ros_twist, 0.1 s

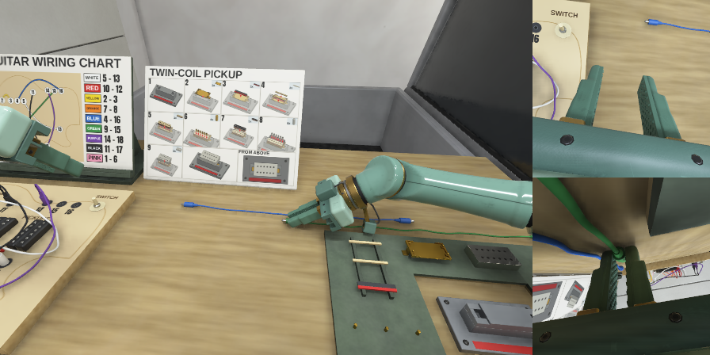R 575 -198 13, 30 76 -58, -93 36 0, 10. L 574 175 217, 52 -29 -81, -49 -87 -1, 35. Base. Head -16 35. Camera 191 -24 416, 79 -22 -57, -27 -96 0

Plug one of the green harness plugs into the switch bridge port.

right_twist: {linear: {x: 0.000, y: 0.000, z: 0.015}, angular: {x: 0.00, y: 0.00, z: 0.00}}
right_gripper: {position: 0.000}
left_twist: {linear: {x: 0.000, y: 0.000, z: 0.000}, angular: {x: 0.00, y: 0.00, z: 0.00}}
left_gripper: {position: 0.035}
cmd_vel: {linear: {x: 0.000, y: 0.000}, angular: {z: 0.00}}
head: {pan: 0.00, tilt: 0.00}
